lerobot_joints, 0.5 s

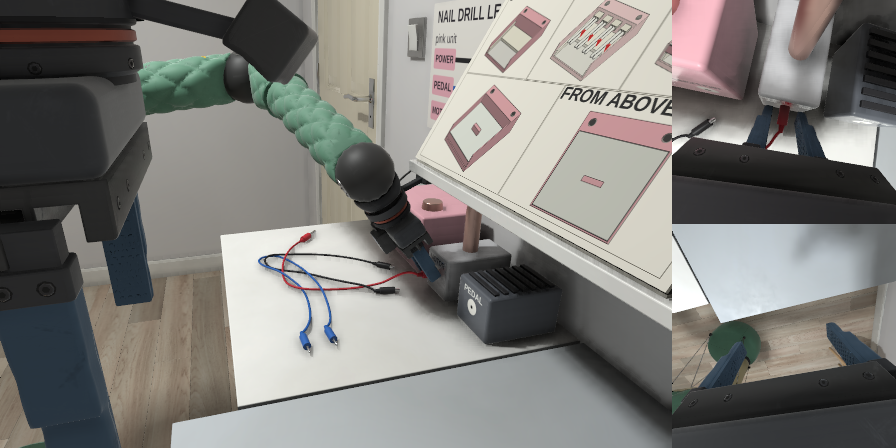R joints -66 82 94 116 100 -116 21, 475 -666 279, 0 0 -100, 0 -100 0, 110. L joints 97 5 -104 86 -116 74 -91, 855 -226 52, 54 0 -84, 1 -100 0, 32. Torso joints 509. Base. Camera 531 -870 411, 23 90 -37, 97 -25 -1
{"right_j1.pos": -66.0, "right_j2.pos": 82.3, "right_j3.pos": 94.1, "right_j4.pos": 116.3, "right_j5.pos": 99.8, "right_j6.pos": -115.8, "right_j7.pos": 20.7, "right_grip.pos": 100, "left_j1.pos": 97.3, "left_j2.pos": 4.8, "left_j3.pos": -104.1, "left_j4.pos": 86.1, "left_j5.pos": -115.7, "left_j6.pos": 73.5, "left_j7.pos": -91.3, "left_grip.pos": 29, "t1.pos": 509.4, "forward.pos": 0.0, "left.pos": 0.0, "turn_left.pos": 0.0}

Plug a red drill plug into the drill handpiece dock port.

{"right_j1.pos": -65.9, "right_j2.pos": 82.3, "right_j3.pos": 94.2, "right_j4.pos": 116.3, "right_j5.pos": 99.8, "right_j6.pos": -115.8, "right_j7.pos": 20.8, "right_grip.pos": 100, "left_j1.pos": 98.4, "left_j2.pos": 5.5, "left_j3.pos": -103.0, "left_j4.pos": 88.3, "left_j5.pos": -114.2, "left_j6.pos": 74.4, "left_j7.pos": -91.6, "left_grip.pos": 32, "t1.pos": 509.3, "forward.pos": -0.1, "left.pos": 0.0, "turn_left.pos": 0.0}
